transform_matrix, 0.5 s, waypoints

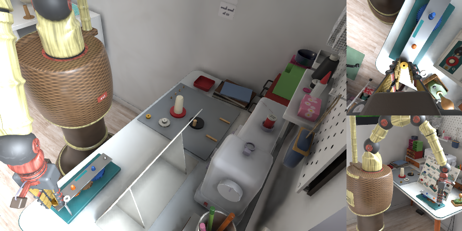R 399 -445 830, 0 1 -100, 89 46 1, 22. Base. Camera 821 -559 1542, -29 64 -71, 87 49 8
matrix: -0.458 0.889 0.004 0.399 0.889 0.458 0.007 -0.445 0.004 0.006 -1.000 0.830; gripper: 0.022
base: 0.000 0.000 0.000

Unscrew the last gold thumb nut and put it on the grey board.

matrix: 0.276 0.961 0.004 0.397 0.961 -0.276 0.001 -0.447 0.003 0.004 -1.000 0.830; gripper: 0.037
